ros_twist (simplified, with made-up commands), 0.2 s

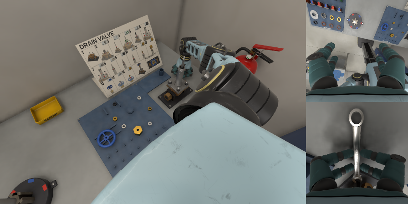R 334 -653 -8, -3 7 -100, -91 -40 0, 11, tips 19 -13 109, 19 14 109, -19 14 109, -19 -14 109. L 394 239 580, 0 0 -100, 0 -100 0, 100, tips 19 58 131, 19 -58 131, -19 -58 131, -19 58 131. Base. Head -52 58. Camera 95 -56 668, 32 -42 -85, -79 -61 0

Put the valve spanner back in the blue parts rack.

right_twist: {linear: {x: 0.000, y: 0.000, z: 0.000}, angular: {x: 0.00, y: 0.00, z: 0.00}}
right_gripper: {position: 0.002}
right_thumb: {thumb_x: 0.000, thumb_y: 0.023, thumb_z: 0.000}
right_index: {index_x: 0.000, index_y: -0.020, index_z: 0.000}
right_middle: {middle_x: 0.000, middle_y: -0.021, middle_z: 0.000}
right_ring: {ring_x: 0.000, ring_y: 0.020, ring_z: 0.000}
left_twist: {linear: {x: 0.000, y: 0.000, z: 0.000}, angular: {x: 0.00, y: 0.00, z: 0.00}}
left_gripper: {position: 0.100}
left_thumb: {thumb_x: 0.000, thumb_y: 0.000, thumb_z: 0.000}
left_index: {index_x: 0.000, index_y: 0.000, index_z: 0.000}
left_middle: {middle_x: 0.000, middle_y: 0.000, middle_z: 0.000}
left_ring: {ring_x: 0.000, ring_y: 0.000, ring_z: 0.000}
cmd_vel: {linear: {x: 0.000, y: 0.000}, angular: {z: 0.00}}
head: {pan: 0.00, tilt: 0.00}
